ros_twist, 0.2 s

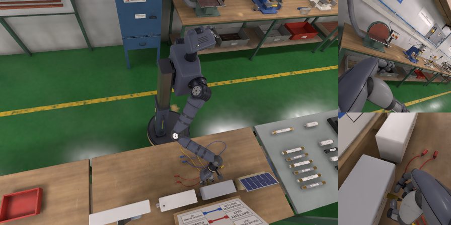R 53 -729 46, 28 -48 -83, -95 0 -31, 8, tips 16 30 107, 18 62 108, 7 45 63, -10 43 56, -22 42 51. L 477 447 362, 96 -6 -29, -8 -99 -8, 96, tips 15 12 123, 21 -106 124, 4 -106 125, -13 -107 122, -28 -104 102. Base. Camera -349 -774 1310, 19 45 -87, 97 -24 8

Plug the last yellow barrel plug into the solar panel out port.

right_twist: {linear: {x: -0.003, y: 0.000, z: 0.007}, angular: {x: 0.00, y: 0.00, z: 0.00}}
right_gripper: {position: 0.012}
right_thumb: {thumb_x: 0.005, thumb_y: 0.009, thumb_z: -0.004}
right_index: {index_x: 0.001, index_y: -0.005, index_z: -0.002}
right_middle: {middle_x: 0.000, middle_y: 0.000, middle_z: 0.015}
right_ring: {ring_x: 0.000, ring_y: -0.006, ring_z: 0.021}
right_little: {little_x: -0.003, little_y: -0.009, little_z: 0.018}
left_twist: {linear: {x: 0.000, y: 0.000, z: 0.000}, angular: {x: 0.00, y: 0.00, z: 0.00}}
left_gripper: {position: 0.096}
left_thumb: {thumb_x: 0.000, thumb_y: 0.000, thumb_z: 0.000}
left_index: {index_x: 0.000, index_y: 0.000, index_z: 0.000}
left_middle: {middle_x: 0.000, middle_y: 0.000, middle_z: 0.000}
left_ring: {ring_x: 0.000, ring_y: 0.000, ring_z: 0.000}
left_little: {little_x: 0.000, little_y: 0.000, little_z: 0.000}
cmd_vel: {linear: {x: 0.000, y: 0.000}, angular: {z: 0.00}}
